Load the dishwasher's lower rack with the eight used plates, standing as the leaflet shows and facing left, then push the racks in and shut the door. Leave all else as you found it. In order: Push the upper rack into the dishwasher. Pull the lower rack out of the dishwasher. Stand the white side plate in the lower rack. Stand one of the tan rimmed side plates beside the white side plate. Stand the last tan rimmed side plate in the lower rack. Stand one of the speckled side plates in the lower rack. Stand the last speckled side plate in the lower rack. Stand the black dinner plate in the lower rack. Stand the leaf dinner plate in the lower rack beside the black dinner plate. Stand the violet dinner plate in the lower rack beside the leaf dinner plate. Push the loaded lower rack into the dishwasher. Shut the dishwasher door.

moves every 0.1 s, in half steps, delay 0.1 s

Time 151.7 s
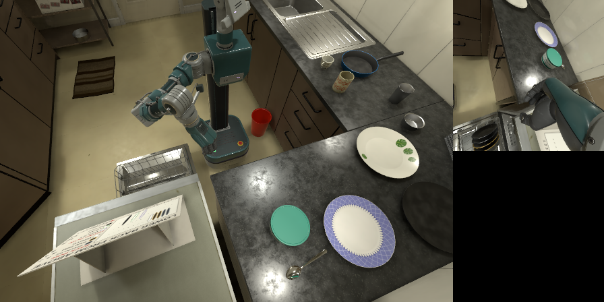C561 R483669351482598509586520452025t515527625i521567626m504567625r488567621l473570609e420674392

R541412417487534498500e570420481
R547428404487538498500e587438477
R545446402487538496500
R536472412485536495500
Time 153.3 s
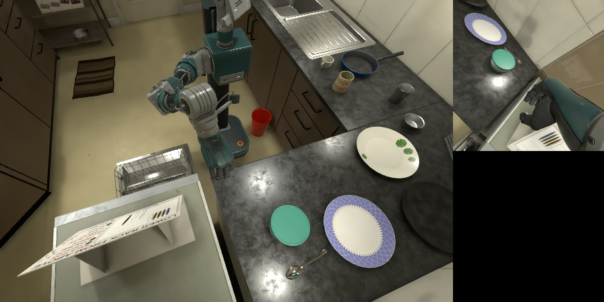C561 R498646318490599501556506417025t515527625i521567626m504567625r488567621l473570609e446646387

R503448504e504450501
R501454504e502456500
R501458504e502460500
R500462502e502464498
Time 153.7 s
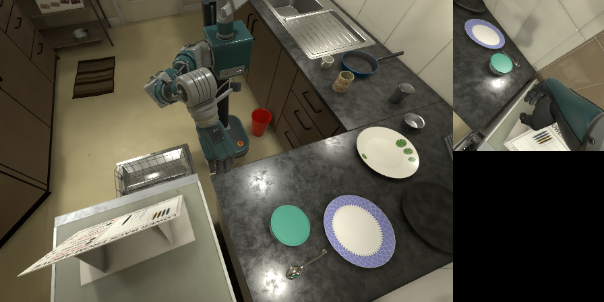C561 R498634319490599501556506417025t515527625i521567626m504567625r488567621l473570609e447634387

R500458502e502462498
R501462504e498462498
R503472504e494470499
hold
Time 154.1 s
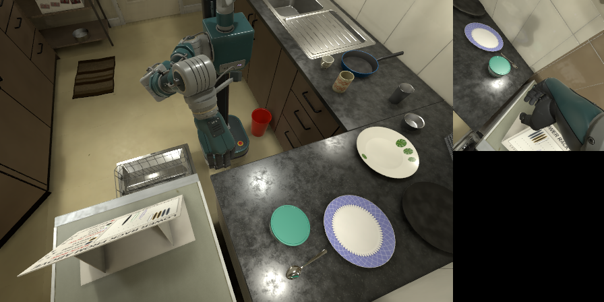C561 R498627318490599501556506417025t515527625i521567626m504567625r488567621l473570609e446628387

hold
hold
hold
hold
R501498506 B501500501
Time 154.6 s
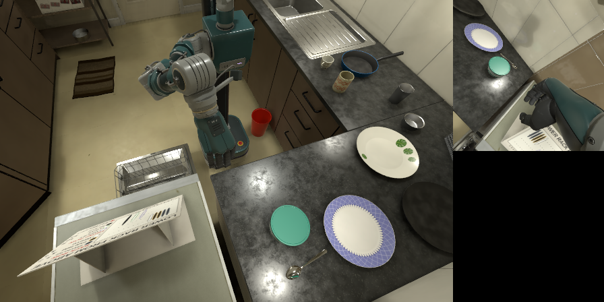C561 R498627318490599501556506417025t515527625i521567626m504567625r488567621l473570609e446626387

B504501507
B509501518
B515502530
B521503542
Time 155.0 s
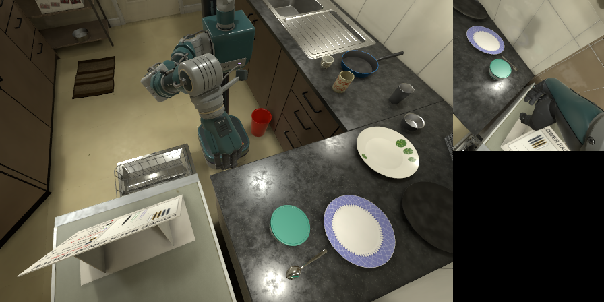C561 R504627317490599500559506419025t515527625i521567626m504567625r488567621l473570609e449626384

B526504551
B530505560
B533506567
B536507573
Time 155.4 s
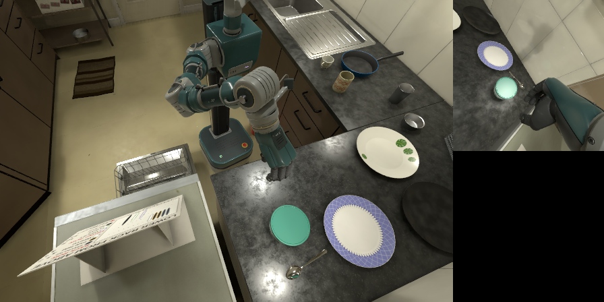C561 R538627310490599499571506429025t515527625i521567626m504567625r488567621l473570609e470626369

B538508577
B539508580
B540508581
B540507580
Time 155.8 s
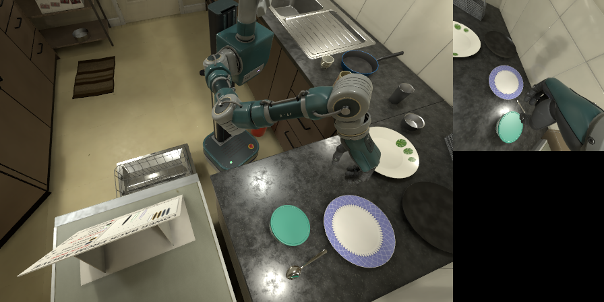C561 R587627310490599496585506447025t515527625i521567626m504567625r488567621l473570609e507626352

B538507577
B536507573
B533506568
B530505561
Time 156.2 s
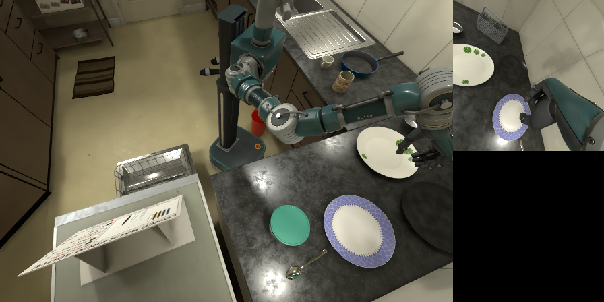C561 R634627321491599494594506468025t515527625i521567626m504567625r488567621l473570609e547626344

B526504552
B521504542
B516503531
B510501520
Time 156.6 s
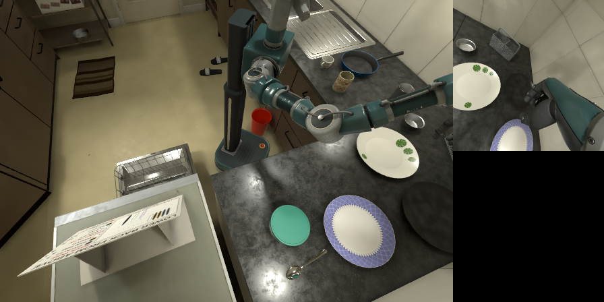C561 R664627333492599493598506482025t515527625i521567626m504567625r488567621l473570609e576626344

B504500509
hold
hold
hold
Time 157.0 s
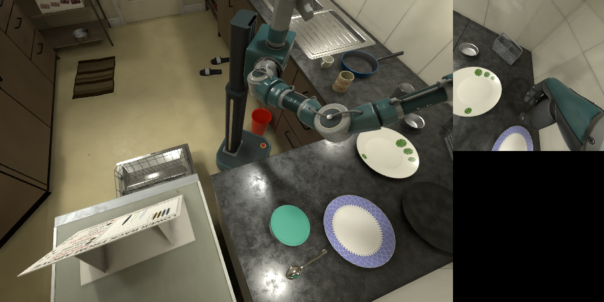C561 R667627336493599493599506484025t515527625i521567626m504567625r488567621l473570609e582626344

hold
hold
hold
hold
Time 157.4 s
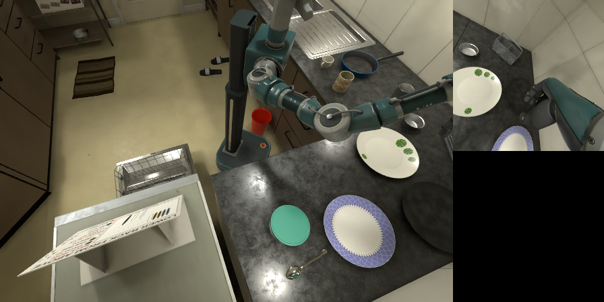C561 R668627336492599493599506484025t515527625i521567626m504567625r488567621l473570609e583626345

R506504499500504498500
R517512493499510494500
R533534482495520487500
R542556474494526481500
R539588468493530473500
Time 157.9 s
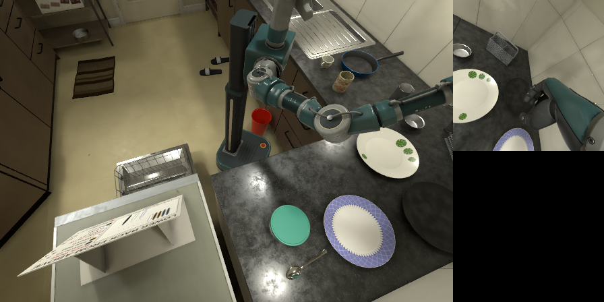C561 R672630334497600492597501477025t515527625i521567626m504567625r488567621l473570609e583629344

R528612466492530467500
R513628469491524465500e438594453
R503632475489518465500e429590458
R496632478489512465500
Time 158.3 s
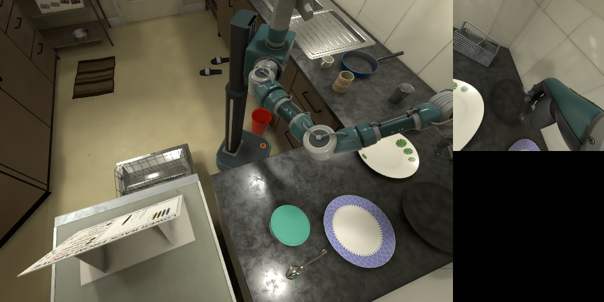C561 R679653326516598486588479458025t515527625i521567626m504567625r488567621l473570609e575645336

R492628479489508465500
R490608481490504469500
R489584486491502475500
R492554491493502483500
